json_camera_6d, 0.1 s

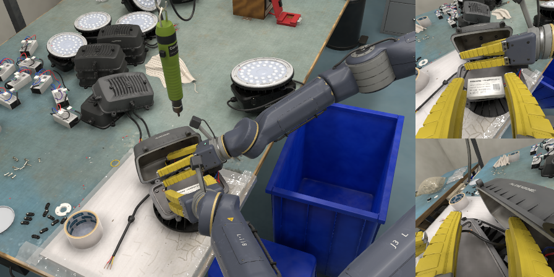R -110 83 1215, -90 35 27, 15 -32 93, 88. L -44 130 1128, -28 -9 95, 91 -33 24, 77. Camera 964, -8 -72 -69
{"right": {"position": [-0.110, 0.083, 1.215], "rotation": [-0.416, -0.878, -0.238, 0.148, -0.324, 0.934], "gripper": 0.088}, "left": {"position": [-0.044, 0.130, 1.128], "rotation": [-0.292, -0.941, -0.171, 0.913, -0.327, 0.242], "gripper": 0.077}}

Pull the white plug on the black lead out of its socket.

{"right": {"position": [-0.109, 0.086, 1.218], "rotation": [-0.415, -0.882, -0.223, 0.152, -0.308, 0.939], "gripper": 0.088}, "left": {"position": [-0.029, 0.128, 1.122], "rotation": [-0.315, -0.932, -0.178, 0.895, -0.354, 0.272], "gripper": 0.054}}
